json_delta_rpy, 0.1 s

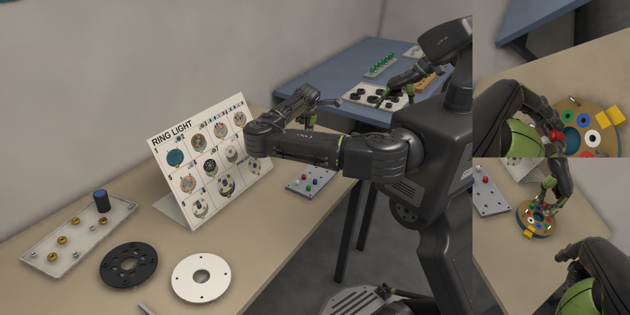R 328 -231 1039, 0 2 -100, 71 71 1, 72, tips 15 -12 123, 15 105 124, 7 44 75, -10 40 66, -21 39 60. L 498 13 931, -1 1 -100, -73 69 1, 8, tips 15 -33 124, 24 -56 125, 6 -57 126, -10 -43 56, -22 -41 51. Base. Camera -367 868 1614, 71 -44 -55, -54 -84 -2

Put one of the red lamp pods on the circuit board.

{"right": {"grip": 0.75}, "left": {"position": {"x": 13.4, "y": -3.0, "z": -0.4}, "grip": 0.00}}
